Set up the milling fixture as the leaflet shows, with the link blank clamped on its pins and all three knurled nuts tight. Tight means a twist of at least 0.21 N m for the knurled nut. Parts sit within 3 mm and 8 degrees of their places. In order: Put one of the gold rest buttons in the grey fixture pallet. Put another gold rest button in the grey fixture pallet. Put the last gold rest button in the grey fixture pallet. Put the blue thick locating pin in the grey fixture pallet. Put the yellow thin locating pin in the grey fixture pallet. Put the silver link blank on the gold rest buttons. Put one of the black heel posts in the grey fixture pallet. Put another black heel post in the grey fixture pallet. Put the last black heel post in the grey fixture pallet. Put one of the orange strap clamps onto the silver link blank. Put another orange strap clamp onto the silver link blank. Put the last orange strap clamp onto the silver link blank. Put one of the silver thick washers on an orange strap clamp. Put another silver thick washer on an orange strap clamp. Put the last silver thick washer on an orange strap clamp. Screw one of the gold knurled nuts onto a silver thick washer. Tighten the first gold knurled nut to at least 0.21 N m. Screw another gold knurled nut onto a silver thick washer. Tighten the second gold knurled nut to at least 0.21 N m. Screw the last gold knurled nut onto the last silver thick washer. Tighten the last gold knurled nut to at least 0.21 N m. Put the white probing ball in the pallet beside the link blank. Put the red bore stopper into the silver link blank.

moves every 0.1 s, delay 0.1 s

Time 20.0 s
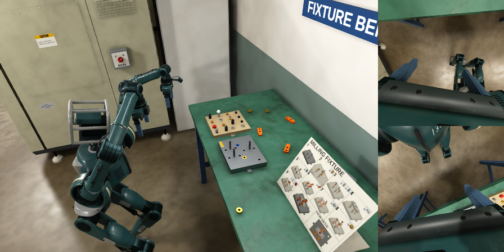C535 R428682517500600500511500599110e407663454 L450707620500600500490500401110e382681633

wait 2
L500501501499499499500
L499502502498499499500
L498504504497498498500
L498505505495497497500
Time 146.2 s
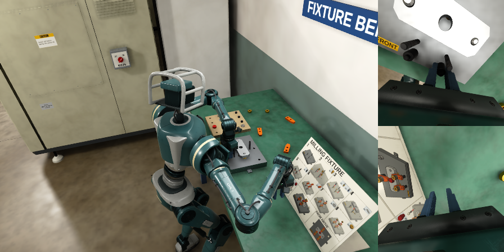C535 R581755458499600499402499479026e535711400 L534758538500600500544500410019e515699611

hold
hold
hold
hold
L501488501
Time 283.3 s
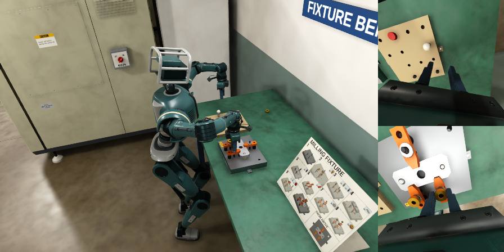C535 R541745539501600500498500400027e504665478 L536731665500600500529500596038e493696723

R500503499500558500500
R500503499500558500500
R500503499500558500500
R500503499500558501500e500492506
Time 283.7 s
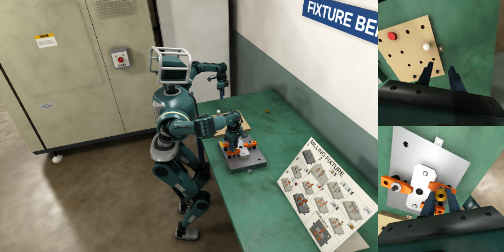C535 R541745539501600500426500433027e503662480 L536731665500600500529500596038e493696723

R500503499500558501500
R500503499500559500500e500494505
R500503499500559500500e501501501
R500503499500558500500
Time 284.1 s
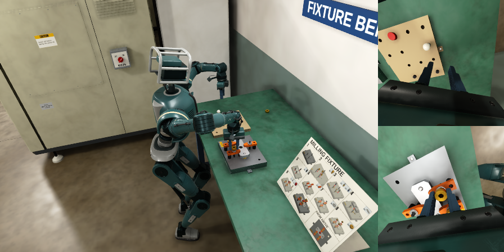C535 R541745539500600500400500510027e503658482 L536731665500600500529500596038e493696723

R500503499500558500500e501501501
R501503499500558501500e502502500
R501503499500559500500
R501503499500559500500e501501500
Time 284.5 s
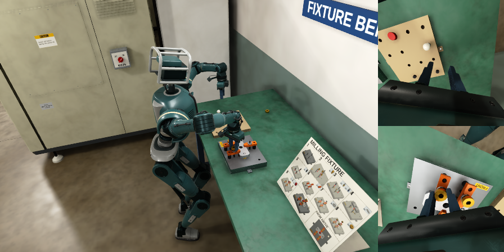C535 R540745539500600500440500580027e503658482 L536731665500600500529500596038e493696723

R501503499500559500500
R501503498500559500500e501504498
R501503498500559500500e501503499
R501503498500559500500e501502499
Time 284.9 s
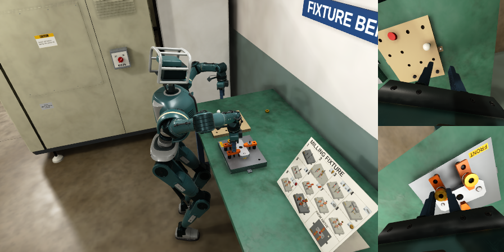C535 R540745539500600500517500598027e503658483 L536731665500600500529500596038e493696723

R501503498500559500500e501503499
R501503498500558500500
R501503498500558500500e501501500
R501503499500559500500e501502500
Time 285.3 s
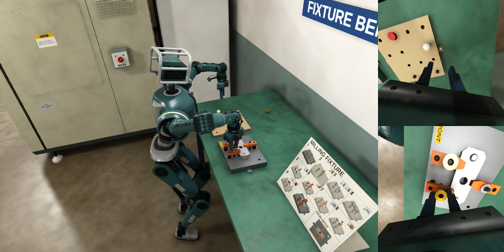C535 R540745539500600501584500554027e503658483 L536731665500600500529500596038e493696723

R501503499500559500500
R501503499500554500500
R501503499500536500500
hold
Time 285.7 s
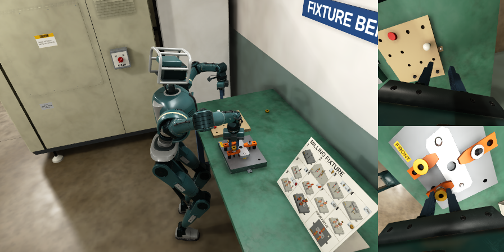C535 R541745539500600500598500479027e503656484 L536731665500600500529500596038e493697722

hold
R501503499500501500500
hold
hold
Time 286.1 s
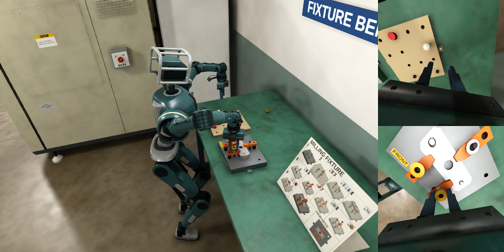C535 R541745539500600500596500473027e503655485 L536731665500600500529500596038e493697722

R501503499500500500515
R501503499500500500510
R500502499
hold
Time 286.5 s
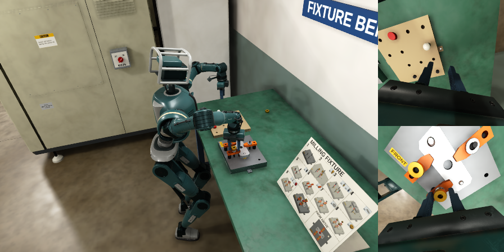C535 R541746539500600500596500473037e503655485 L537731665500600500529500596038e493697722

R500500500500496500500
R500500500500478500500e502507495
R500500500500459500500
R499500500500448500500
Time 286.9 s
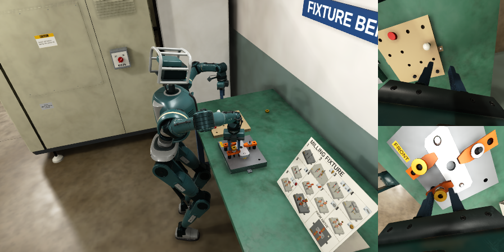C535 R541746539500600500600500493037e503656484 L537731665500600500529500596038e493696722

R500500500500446500500
R500500500500446500500e502512493
R500499500500446500500
R500500500500446500500
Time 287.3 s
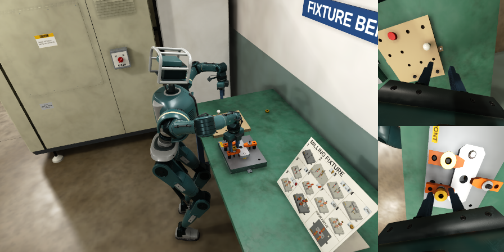C535 R540746539500600501576500565037e504661481 L537731665500600500529500596038e493696723

R500500500500446500500e501510495
R500500500500446500500
R500500500500446500500
R500499500500446500500e502508498
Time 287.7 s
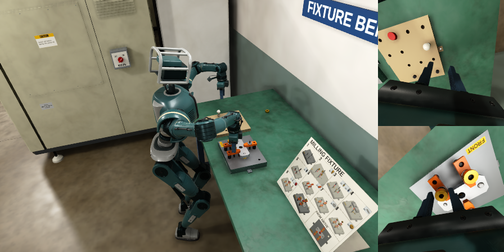C535 R540746539500600501509500600037e504665479 L537731665500600500529500596038e493696723

R501499500500446500500
R500500500500446500500
R500500500500446500500e501499502
R500500500500446500500
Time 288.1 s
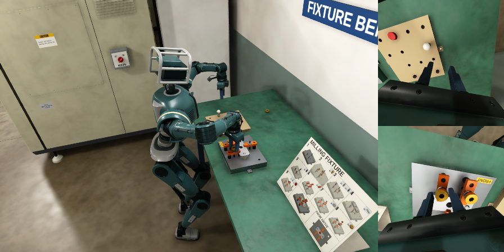C535 R540746538500600500436500577037e504667477 L537731665500600500529500596038e493696723

R500500500500446500500
R500500500500447500500
R500500500500446500500e500497502
R500500500500446500500
